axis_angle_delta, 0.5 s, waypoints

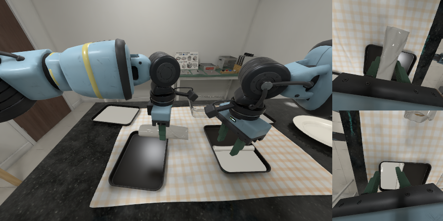R 430 -189 122, 0 -1 -100, 95 31 0, 44. L 482 9 126, 0 0 -100, -99 10 0, 40. Base. Head 0 35. Camera 210 0 405, 82 0 -57, 0 -100 0

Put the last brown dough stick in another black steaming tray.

right position: 0.0 0.0 0.0
left position: 0.0 0.0 0.0; rotation: 0.20 -0.62 0.75 0.6; gripper: 3.8
base: 0.0 -0.6 -0.1
